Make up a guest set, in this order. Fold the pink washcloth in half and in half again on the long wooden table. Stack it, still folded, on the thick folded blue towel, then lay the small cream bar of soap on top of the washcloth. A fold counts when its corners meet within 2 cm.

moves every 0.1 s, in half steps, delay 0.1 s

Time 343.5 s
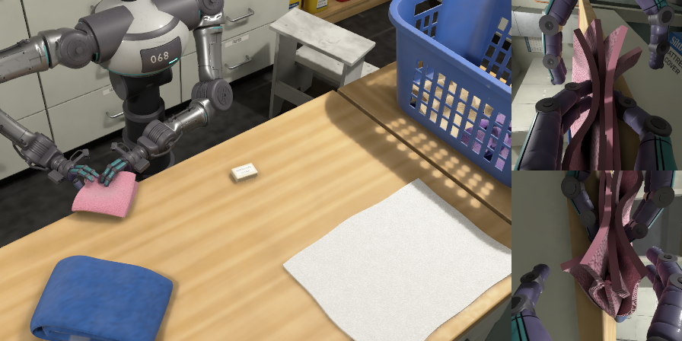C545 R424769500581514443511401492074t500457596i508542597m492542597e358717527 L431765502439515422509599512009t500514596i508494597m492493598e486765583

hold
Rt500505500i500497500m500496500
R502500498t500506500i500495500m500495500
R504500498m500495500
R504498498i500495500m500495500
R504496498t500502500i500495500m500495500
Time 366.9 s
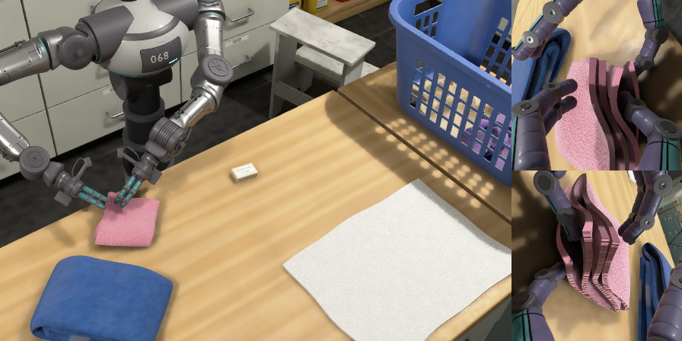C545 R435760480586542471518421441079t500472596i508563589m492560591e360715524 L442758482447550432480571568030t500521596i508480597m492480596e487734562

hold
hold
L500500500
hold
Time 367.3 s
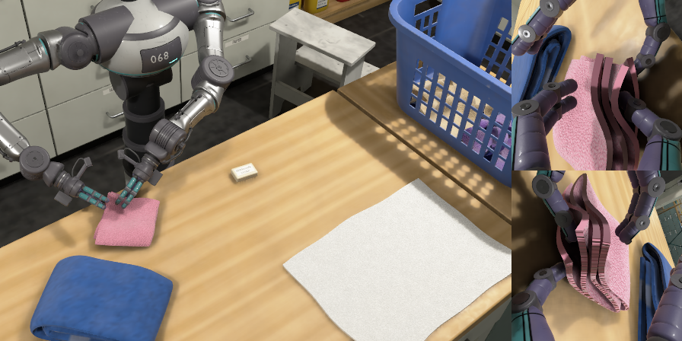C545 R435760480586542471518421441079t500472596i508563589m492560591e360715524 L443758482447549431479571567030t500521596i508480597m492480596e487735563

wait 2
Lt500499500i500501500m500501500
L500500502t500495500i500505500m500504500
L498502502
L498502504t500495500i500505500m500505500
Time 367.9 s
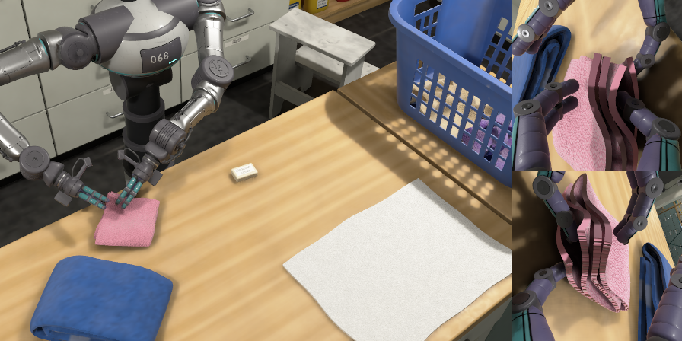C545 R435760480586542471518421441079t500472596i508563589m492560591e360715524 L442759482447549431479571567022t500517596i508484597m492483596e487735563

L498502504t500495500i500505500m500504500
L500502502t500496500i500505500m500504500
L500502502t500496500i500505500m500504500
L500502502t500495500i500505500m500504500
